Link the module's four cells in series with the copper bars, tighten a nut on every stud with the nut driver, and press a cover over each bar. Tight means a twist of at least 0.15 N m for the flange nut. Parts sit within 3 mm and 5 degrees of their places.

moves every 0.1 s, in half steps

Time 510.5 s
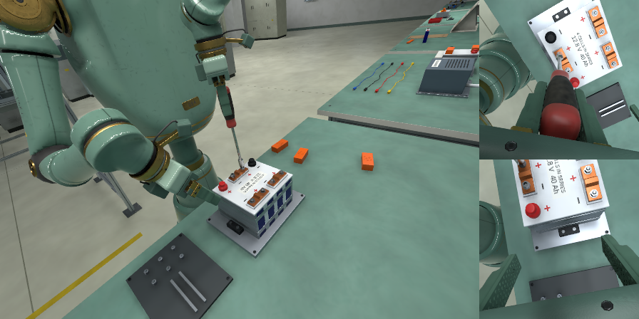C534 R468579338535586538574499433094e387556348 L484551378506600495523494403030e531459417

L500500497494390505500
L504500498493392507500
L504500501493390507500
L501498498494390505500
L500498500494390505500
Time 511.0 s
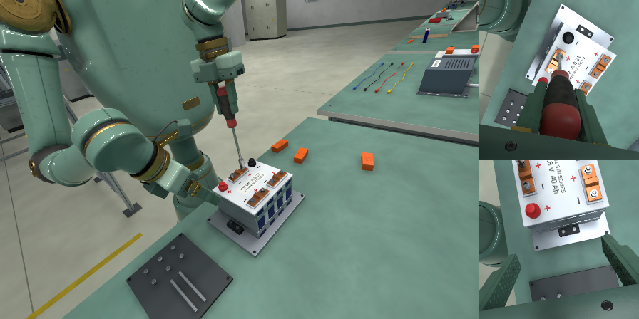C534 R468579338535586538574499433094e387556348 L485551377505600495594493466030e535465418

L501498498494390505500
L503500500494390505500
L502500501494390505500
L505498503493390507500e511526508
Re500500500 L504498505493392507500
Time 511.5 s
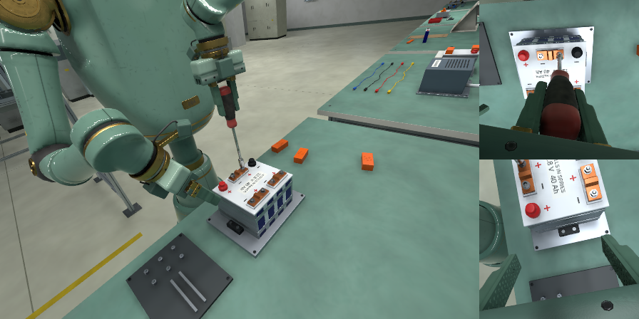C534 R468579337535586538574499433094e387555349 L486551377505600494579500561030e538473420

L500498503494392505500
L500502503495390507500
L500496500494390505500e507528507
Re500500500 L499500504494390505500
L499500504494392505500
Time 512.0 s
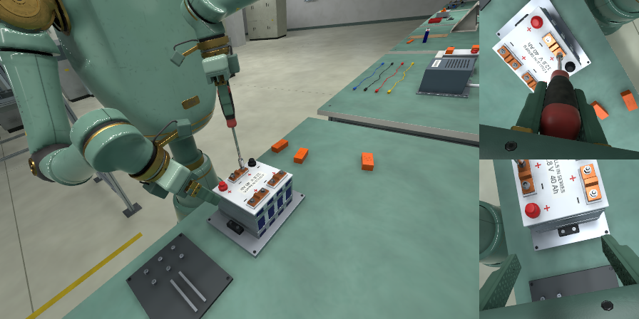C534 R468579338535586538574499433094e387555349 L486551378506600494493507600030e540482422

L497500505494394505500e505536506
L499496502494408505500
L499500502497428505500
L500500503498460503500
hold
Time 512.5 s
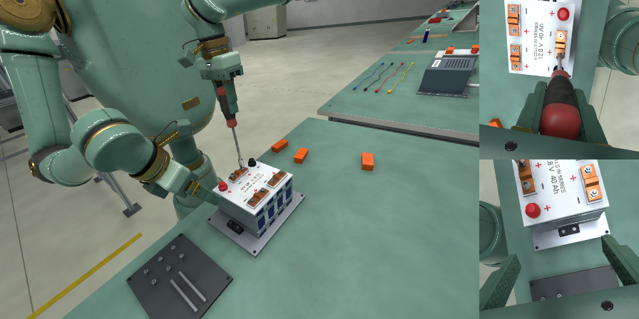C534 R468579338535586538574499433094e387556348 L486551378506600494436509576030e541489424

L499498502500498500500
hold
hold
L500500500
L500502500
hold
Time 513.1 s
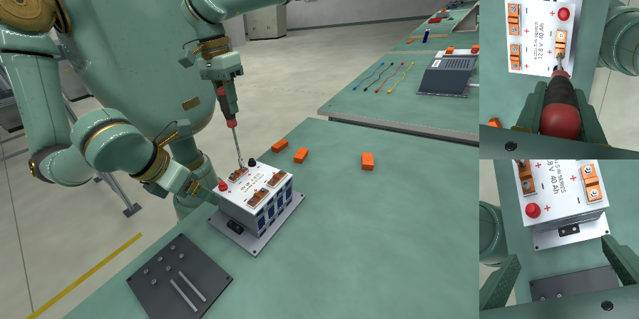C534 R468579338535586538574499433094e387556348 L486551378506600494436509576030e541490424

L500502500
L500502500
L501502498
hold
L501502498
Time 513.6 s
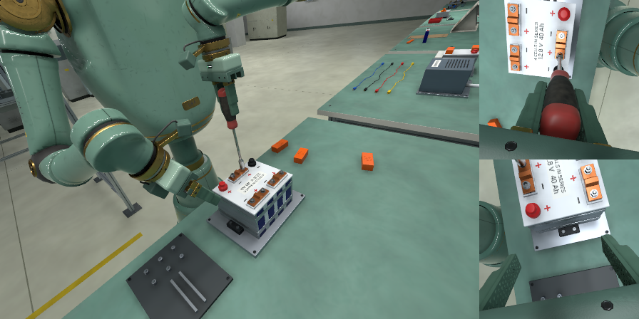C534 R468579338535586538574499433094e387556348 L486552378506600494436508576030e541490424

L504502498500508500500
L502502497501520498500
L500500497501534496500
L501500498501544496500
L501500498501554496500
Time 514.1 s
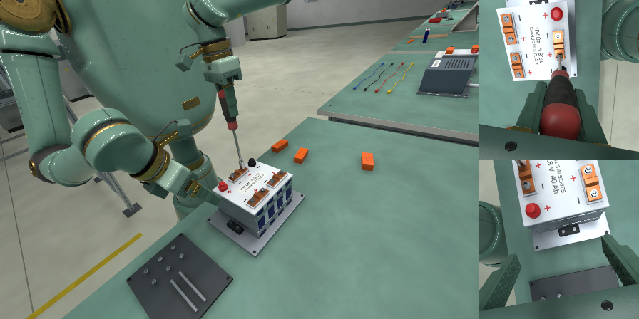C534 R468579338535586538574499433094e387556348 L487553377506600495454507589030e541488423

L503500500501566496500
L501500498502586494500
L500500497505604493500
L498502496506612492500
L496502499504614491500
